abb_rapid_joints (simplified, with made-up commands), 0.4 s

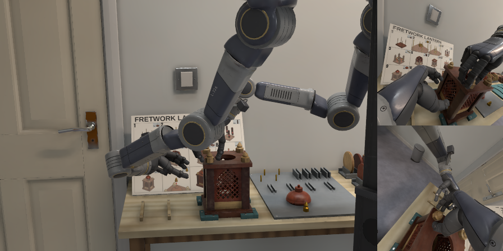R joints 1 31 -51 82 32 -65 -14, 445 106 188, 0 -1 -100, 45 89 0, 35, tips 15 22 125, 23 72 126, 6 72 125, -10 40 66, -21 40 58. L joints 22 38 8 23 65 -93 -60, 501 165 144, -35 -80 -49, -84 50 -22, 51, tips 15 -14 125, 24 -80 126, 6 -80 126, -10 -40 66, -21 -39 59. Torso joints 772. Base. Camera -661 887 581, 82 -53 -21, -54 -84 -3
T_ROB_R: MoveAbsJ [1.5,31.0,-51.0,81.5,32.2,-65.2,-14.2], v10, fine, tool0;
T_ROB_R: g_MoveTo 34.7;
T_ROB_R: Set_thumb [14.8,22.0,124.6];
T_ROB_R: Set_index [23.4,71.8,125.7];
T_ROB_R: Set_middle [5.8,71.6,124.9];
T_ROB_R: Set_ring [-9.9,40.4,65.8];
T_ROB_R: Set_little [-21.4,39.9,58.3];
T_ROB_L: MoveAbsJ [22.1,38.3,8.0,23.1,65.1,-93.3,-60.1], v10, fine, tool0;
T_ROB_L: g_MoveTo 51.2;
T_ROB_L: Set_thumb [14.7,-13.7,124.7];
T_ROB_L: Set_index [24.2,-79.9,125.7];
T_ROB_L: Set_middle [5.9,-80.0,125.6];
T_ROB_L: Set_ring [-9.8,-40.4,66.2];
T_ROB_L: Set_little [-21.2,-39.1,59.4];
Set_torso [772.0];
Set_base [0.0,0.0,0.0];

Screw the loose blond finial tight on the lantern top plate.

T_ROB_R: MoveAbsJ [-4.4,48.3,-50.8,56.2,70.2,-79.1,-73.2], v300, fine, tool0;
T_ROB_R: Set_thumb [15.0,22.1,124.6];
T_ROB_R: Set_index [23.4,71.7,125.7];
T_ROB_R: Set_middle [5.8,72.0,124.9];
T_ROB_R: Set_ring [-9.9,40.4,65.4];
T_ROB_R: Set_little [-21.1,39.5,59.0];
T_ROB_L: MoveAbsJ [22.1,38.2,8.0,23.3,65.1,-93.4,-60.1], v10, fine, tool0;
T_ROB_L: g_MoveTo 51.4;
T_ROB_L: Set_thumb [14.6,-13.9,124.8];
T_ROB_L: Set_index [24.2,-80.1,125.7];
T_ROB_L: Set_middle [5.8,-79.9,125.6];
T_ROB_L: Set_ring [-9.9,-40.4,66.2];
T_ROB_L: Set_little [-21.0,-39.0,59.4];
